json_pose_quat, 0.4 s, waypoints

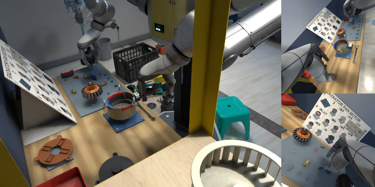R 473 -151 106, 0 0 -100, 98 -19 0, 12, tips 15 30 134, 17 70 135, 7 47 80, -11 43 71. L 550 321 166, 0 0 -100, -58 82 0, 31, tips 13 -18 134, 16 -83 135, 7 -47 80, -11 -44 71. Base. Camera 930 704 553, -53 -63 -56, -72 69 -8
{"right": {"position": [0.473, -0.151, 0.106], "rotation": [0.001, -0.772, -0.636, 0.000], "gripper": 0.012, "thumb": [0.015, 0.030, 0.134], "index": [0.017, 0.070, 0.135], "middle": [0.007, 0.047, 0.080], "ring": [-0.011, 0.043, 0.071]}, "left": {"position": [0.550, 0.321, 0.166], "rotation": [0.000, -0.303, 0.953, -0.001], "gripper": 0.031, "thumb": [0.013, -0.018, 0.134], "index": [0.016, -0.083, 0.135], "middle": [0.007, -0.047, 0.080], "ring": [-0.011, -0.044, 0.071]}, "base": [0.000, 0.000, 0.000]}

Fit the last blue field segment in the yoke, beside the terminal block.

{"right": {"position": [0.471, -0.175, 0.072], "rotation": [0.000, -0.690, -0.724, -0.001], "index": [0.016, 0.071, 0.135], "middle": [0.007, 0.047, 0.079]}, "left": {"rotation": [0.001, -0.303, 0.953, 0.000], "index": [0.017, -0.083, 0.135], "middle": [0.006, -0.047, 0.080], "ring": [-0.011, -0.043, 0.071]}}
